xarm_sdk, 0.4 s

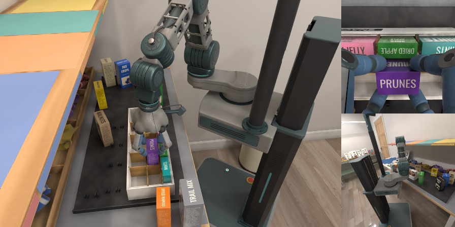R 200 426 126, 0 1 -100, 10 99 1, 52, tips 0 -36 156, 36 0 157, 0 35 157, -36 0 157. Base. Camera -158 868 704, 42 -66 -62, -85 -53 -1
arm.set_servo_cartesian([199.9, 426.3, 126.0, 179.4, 0.0, 174.1])
arm.set_gripper_position(276)
arm.move_thumb(0.0, -35.6, 156.4)
arm.move_index(35.9, 0.0, 156.5)
arm.move_middle(0.0, 35.5, 156.7)
arm.move_ring(-35.8, 0.0, 156.7)
base.move(0.0, 0.0, 0.0)

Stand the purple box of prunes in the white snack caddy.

arm.set_servo_cartesian([200.2, 426.2, 124.9, 179.2, -0.2, 174.1])
arm.set_gripper_position(299)
arm.move_thumb(0.0, -38.9, 156.6)
arm.move_index(39.3, 0.0, 156.6)
arm.move_middle(0.0, 38.9, 156.8)
arm.move_ring(-39.3, 0.0, 156.9)
base.move(-0.1, 0.1, 0.0)
